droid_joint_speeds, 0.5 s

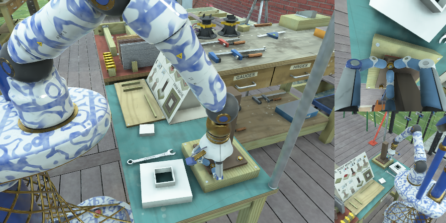R joints 47 54 21 99 -12 30 -100, 495 -205 813, 10 16 -98, 22 96 17, 19, tips 0 -18 132, 15 9 132, -15 9 132. Torso joints 580. Base. Camera 224 -611 1349, 25 78 -57, 95 -31 -2

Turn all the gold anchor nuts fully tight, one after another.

[-0.13, -0.04, -0.11, 0.03, 0.01, -0.04, 0.18, 0.95, 0.000, 0.013, 0.000, -0.012, -0.008, 0.000, 0.011, -0.006, 0.000, 0.000, 0.000, 0.000, 0.000]
